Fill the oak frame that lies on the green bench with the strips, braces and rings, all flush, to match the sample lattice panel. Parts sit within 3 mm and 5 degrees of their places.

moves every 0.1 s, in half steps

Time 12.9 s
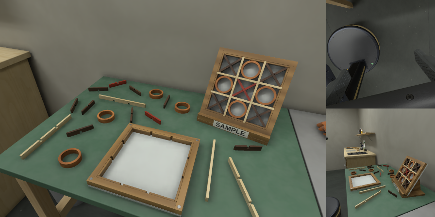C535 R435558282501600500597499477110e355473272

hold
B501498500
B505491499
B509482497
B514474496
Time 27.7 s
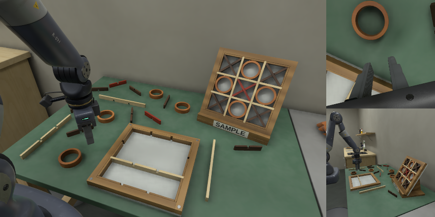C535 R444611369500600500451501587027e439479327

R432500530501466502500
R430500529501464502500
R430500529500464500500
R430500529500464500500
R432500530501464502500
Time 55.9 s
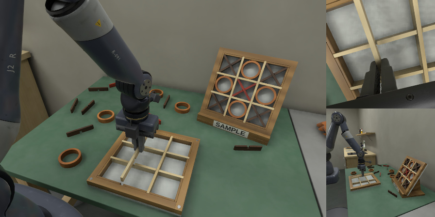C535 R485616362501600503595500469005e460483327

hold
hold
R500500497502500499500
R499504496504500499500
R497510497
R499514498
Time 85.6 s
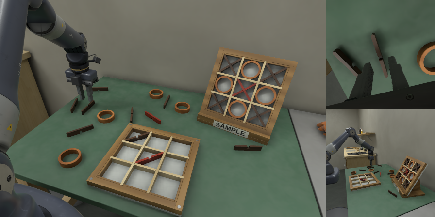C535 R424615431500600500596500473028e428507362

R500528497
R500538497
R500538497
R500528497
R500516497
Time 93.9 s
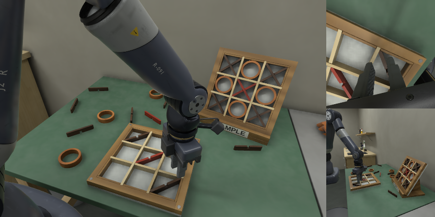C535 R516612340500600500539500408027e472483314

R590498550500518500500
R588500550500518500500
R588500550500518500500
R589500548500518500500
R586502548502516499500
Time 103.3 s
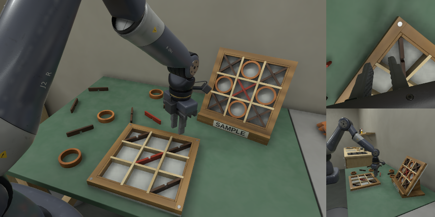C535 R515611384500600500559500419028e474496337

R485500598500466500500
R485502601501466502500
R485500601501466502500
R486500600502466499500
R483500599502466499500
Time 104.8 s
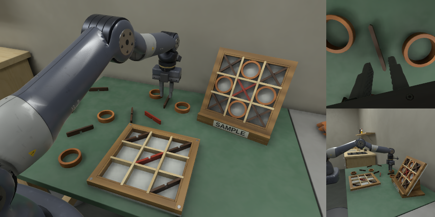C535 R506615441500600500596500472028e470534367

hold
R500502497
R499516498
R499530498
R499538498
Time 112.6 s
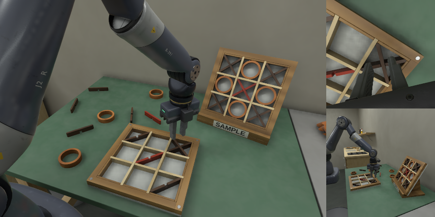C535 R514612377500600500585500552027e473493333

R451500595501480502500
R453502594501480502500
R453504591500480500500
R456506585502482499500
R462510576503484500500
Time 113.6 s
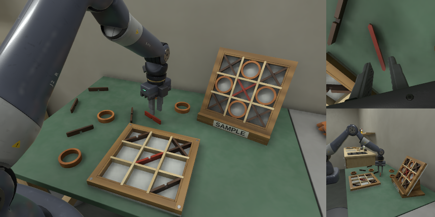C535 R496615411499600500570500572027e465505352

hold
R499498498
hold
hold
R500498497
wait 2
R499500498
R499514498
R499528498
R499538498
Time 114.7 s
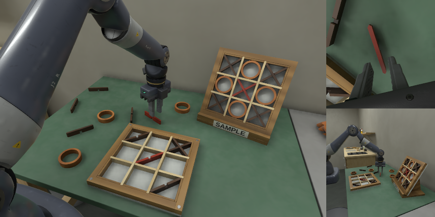C535 R496617411499600500570500572027e466506353

R499538498
R499528498
R499516498
R500506497
hold
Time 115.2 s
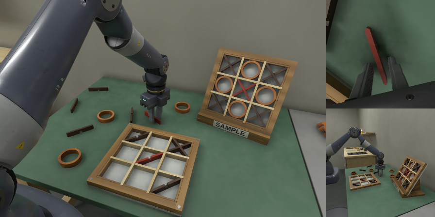C535 R496625411499600500570500572027e467510356

hold
R499498498500500500472
hold
hold
hold
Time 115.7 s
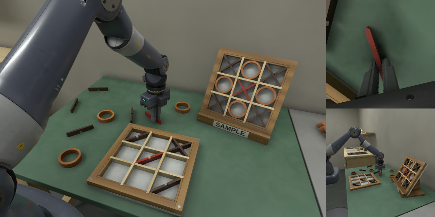C535 R496625411499600500570500572007e467510356

hold
hold
R500496497
R500486497
R500470497
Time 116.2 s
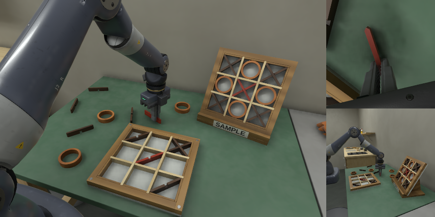C535 R496624411499600500570500572005e467509355

R500448490500502500500
R499434477500504500500
R498446444501510502500
R497472414503514503500
R498490400505516503500
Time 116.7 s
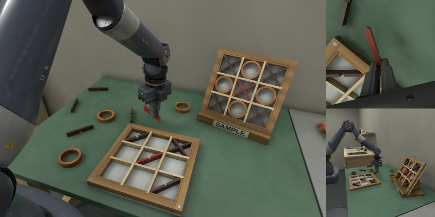C535 R495612397498600502575500566005e465497344

R497496399503516503500
R497500399503516503500
R497500399503516503500
R498502400503518503500
R498506403504516502500
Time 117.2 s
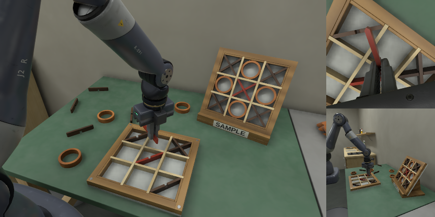C535 R495612370496600506585500553005e465486329

R497512414504514502500
R497516427503512503500
R499516449501508502500
R499510470500504500500
R497506487
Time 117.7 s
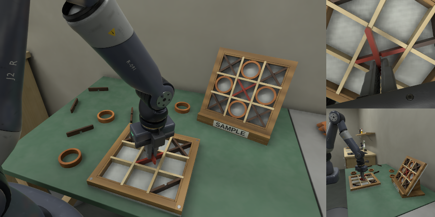C535 R494616356495600509589500546005e467484322

hold
R500500500
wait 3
R502500499
hold
hold
R500500500
hold
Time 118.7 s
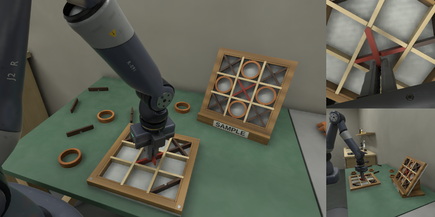C535 R495616355496600509589500546005e467484322

hold
R502510499501500502500
R503518495504502502500
R504516492
R504510492500500500500
R502508493495500497500
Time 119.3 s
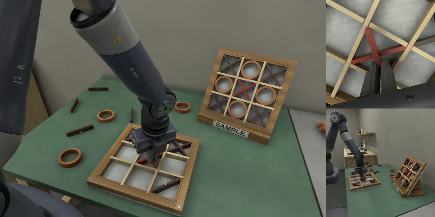C535 R495620354495599510589500545005e470486323

R502508496491500495500
R502514499488498495500
R500516500488500495500
R501514502492500494500
R500514500
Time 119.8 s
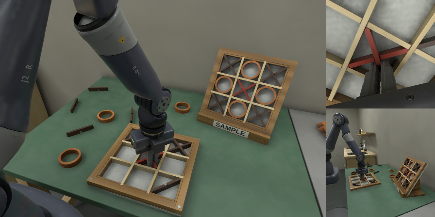C535 R495623354500600501589500545005e470488328

R500508500
R499506498498500501500
hold
hold
R500500500500500500500
hold
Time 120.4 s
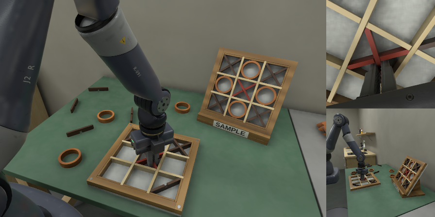C535 R495623354500600500589500545005e470488328

hold
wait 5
R500500500500500500514
R500500500500500500507
hold
hold
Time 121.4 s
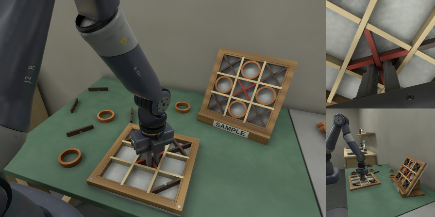C535 R496623355500600500589500545012e470489328

hold
R499492498
R499482498
R495462507500498500500
R487442519500494497509
R474446544502486496500
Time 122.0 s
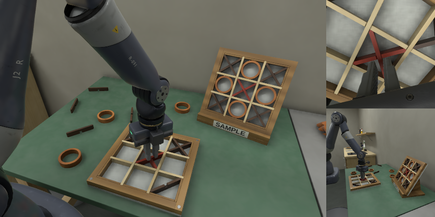C535 R495617356500600500589500546012e465484324

R459470570502478496500
R452490586503474495500
R449500592506472495500
R449500592506472495500
R447500593506472495500
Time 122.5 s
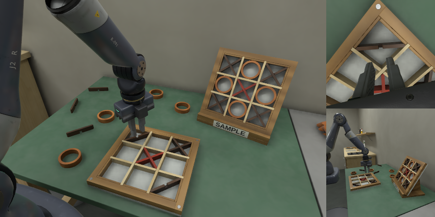C535 R481611380505600504574493567021e455485333

R449500592505472496500
R449500592506472498500
R449500592507472496500
R447500590507472496500
R447498593507472496500
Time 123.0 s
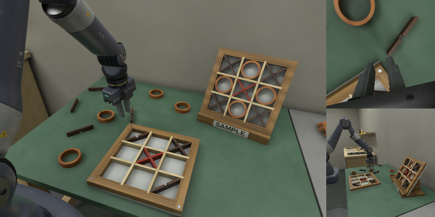C535 R468612403507599510556487582021e447491344

R447498593507472496500
R447500593509472498500
R447500590509472498500
R447500590509474498500
R446498591509474498500
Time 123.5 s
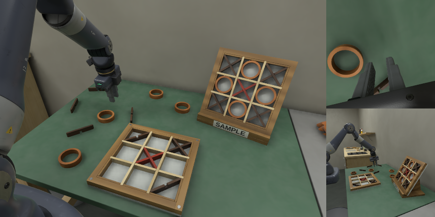C535 R451612431507598519529480593021e440500356

R446498591507472499500
R447498590508472501500
R447500590510472500500
R446502591510472500500
R449506586508474501500
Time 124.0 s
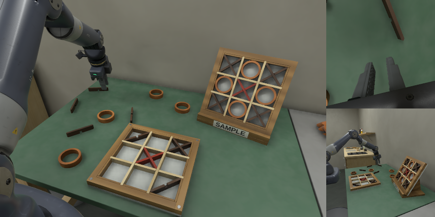C535 R436612457501596527503473596021e434514367

R457508574507478502500
R466508554506484501500
R480508532504490499500
R491506515503494500500
hold
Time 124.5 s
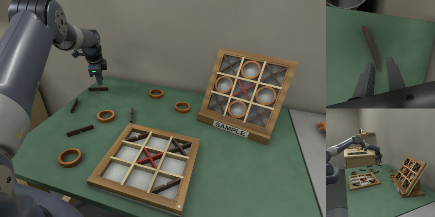C535 R428615470497595530490470595021e431527374

R502498499
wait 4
R503496497
hold
hold
R500500497
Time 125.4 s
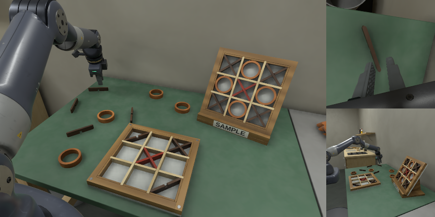C535 R428615470497595530490469595021e431527374

R500514497
R500528497
R500536497
R502534499
R500526497
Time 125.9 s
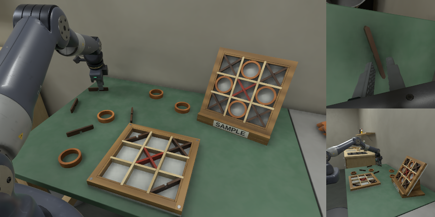C535 R428622470497595530490470595021e431531375

R500514497
R502504499
hold
hold
R500498497500502500478
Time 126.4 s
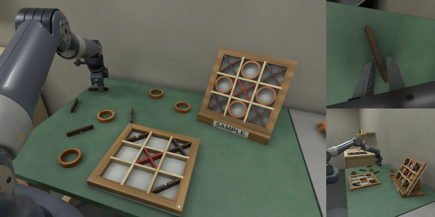C535 R428624470497595530490469595021e431533376

hold
hold
hold
hold
hold
R502496499
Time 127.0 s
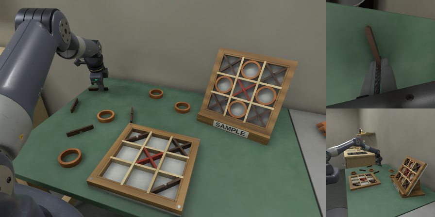C535 R428624470497595530491470595005e431533375

R502484499
R502470496
R507446486500502500500
R517434473498508501500
R534448446494520502500
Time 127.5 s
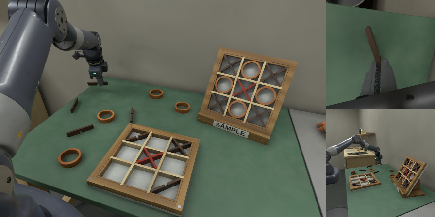C535 R430614468498595530494470595005e432524372

R549476421491530502500
R555490410491532502500
R556496407491534505500
R556498407491534505500
R556498407491534505500
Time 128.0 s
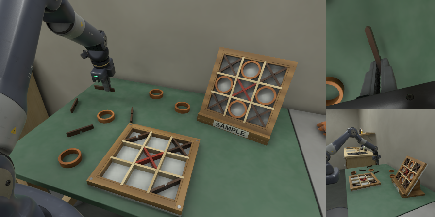C535 R444611445502597523524477594005e438506361

R554500406491534505500
R553500407491534505500
R553498407492532506500
R554498409492532506500
R554500409492534506500
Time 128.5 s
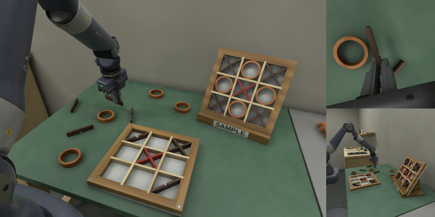C535 R457611422503599516551485585005e445495350

R553500407494534508500
R553498410495532507500
R554498409495534507500
R553502410495534509500
R550506412496532508500
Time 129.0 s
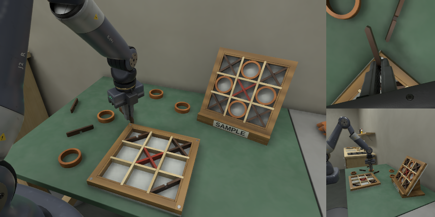C535 R474612395499599510578495562005e454488339

R544510422496528508500
R538512433498524507500
R527512454498516504500
R514510473498510501500
R505506488
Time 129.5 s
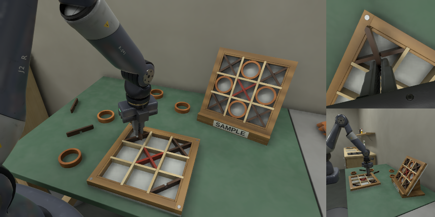C535 R483615380495599509589500546005e460487334

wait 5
R500500500
hold
hold
hold
R499510496501500502500
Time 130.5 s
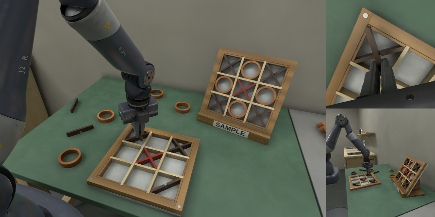C535 R483616379496599509589500546005e460487334

R501520492
R504518489503500500500
R505510491
R502506493496500498500
R502508496489500496500
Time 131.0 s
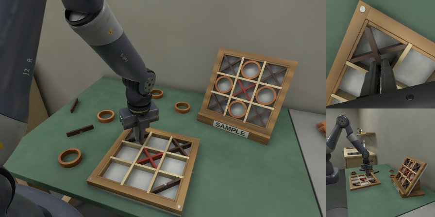C535 R483619378496600508589500545005e462489335

R502512499486500493500
R500516500489500493500
R500516500493498495500
R500514500495500497500
R500508500
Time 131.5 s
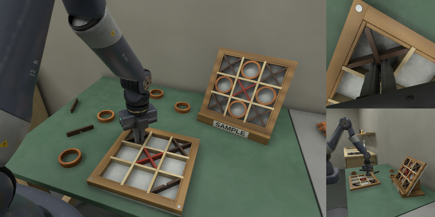C535 R483623378500600500589500545005e462492340

hold
hold
R500500500500500500500
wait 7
R500500500500500500514
R500500500500500500507
hold
hold
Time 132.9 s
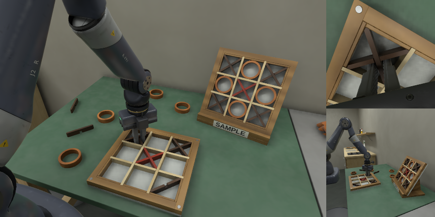C535 R483623378500600500589500546012e462492340

R500496497
R500484497
R498470501
R492454519500506500500
R486444543500514500515
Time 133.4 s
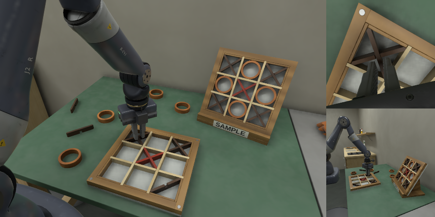C535 R483617380500600500590500544012e459489337

R479462572500522500500
R474486594500528500500
R470500605498530501500
R470504602500530500500
R473510593500528500500
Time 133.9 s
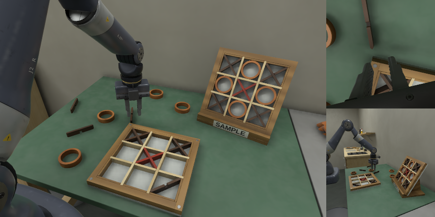C535 R476612405500600499598500520027e454495347

R477512576501522502500
R484512550503514500500
R492508528503508500500
R498504510
R500500500500502500500
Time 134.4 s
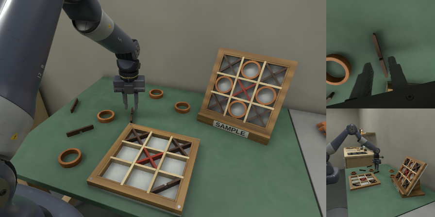C535 R472615417500600500600500507027e453502355

R500498497
hold
R500502497
R500514497
R499530498
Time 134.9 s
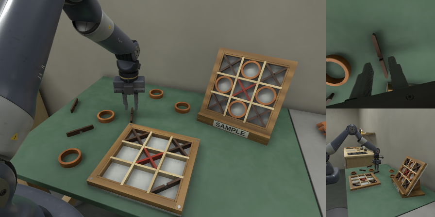C535 R472617417500600500600500507027e453503356

R499538498
R500536497
R500526497
R500516497
hold
